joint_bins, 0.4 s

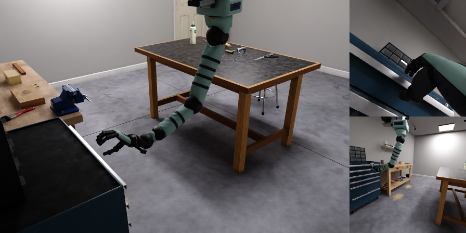R joints 17 19 58 0 36 0, 666 -194 911, 92 -29 -25, 24 -8 97, 48, tips 15 15 124, 23 78 125, 5 79 125, -14 79 122, -35 79 109. Torso joints 263. Base. Camera 1393 746 1629, -72 -53 -45, -59 81 -2

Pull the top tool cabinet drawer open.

128 132 122 128 130 127 128 128 128 128 128 128 128 128 128 128 128 128 128 128 128 128 128 128 128 128
